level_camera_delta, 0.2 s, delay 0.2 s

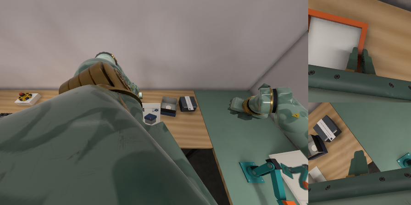R 384 414 278, 19 89 41, 91 0 -42, 0. L -152 696 608, -2 91 42, 100 0 4, 10. Base. Head 63 51. Camera 1527, 0 78 63, 100 0 0

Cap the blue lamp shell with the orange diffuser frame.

R500500500500500500501 L500492499500500500490 B500500500
